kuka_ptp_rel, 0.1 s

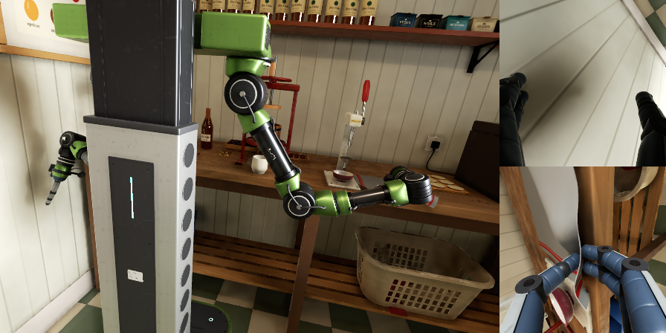R joints 91 27 85 90 -90 112, 292 -758 939, 77 0 -64, -64 -1 -77, 0, tips 0 -10 146, 12 7 145, -12 7 146. L joints 72 -11 127 -28 -112 -36, 136 600 778, 9 61 -79, -75 -48 -46, 126, tips 0 75 145, 12 -74 147, -12 -74 147. Torso joints 504. Camera -713 -379 1263, 94 15 -29, 19 -98 10

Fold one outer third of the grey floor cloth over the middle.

R: PTP_REL {A1 0.56, A2 -0.47, A3 -2.75, A4 3.79, A5 -0.01, A6 -3.14}
